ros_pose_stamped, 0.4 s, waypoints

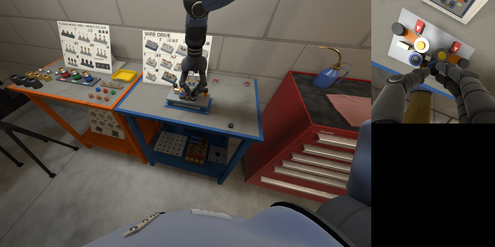R 688 -85 117, 0 0 -100, 7 -100 0, 11, tips 0 -18 177, 15 15 178, -15 16 178. Base. Camera 132 -10 536, 63 -4 -77, -7 -100 0
pose: {position: {x: 0.6879, y: -0.0851, z: 0.1169}, orientation: {x: -0.999, y: -0.038, z: 0.000, w: 0.002}}
gripper: {position: 0.0110}
thumb: {thumb_x: 0.0000, thumb_y: -0.0178, thumb_z: 0.1765}
index: {index_x: 0.0152, index_y: 0.0152, index_z: 0.1781}
middle: {middle_x: -0.0152, middle_y: 0.0163, middle_z: 0.1784}
base: {forward: 0.0000, left: 0.0000, turn_left: 0.000}

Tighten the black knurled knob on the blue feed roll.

pose: {position: {x: 0.6908, y: -0.0863, z: 0.1145}, orientation: {x: -0.930, y: 0.368, z: -0.001, w: -0.001}}
gripper: {position: 0.0096}
thumb: {thumb_x: 0.0000, thumb_y: -0.0158, thumb_z: 0.1766}
index: {index_x: 0.0152, index_y: 0.0165, index_z: 0.1790}
middle: {middle_x: -0.0152, middle_y: 0.0143, middle_z: 0.1774}
base: {forward: 0.0001, left: -0.0001, turn_left: 0.000}
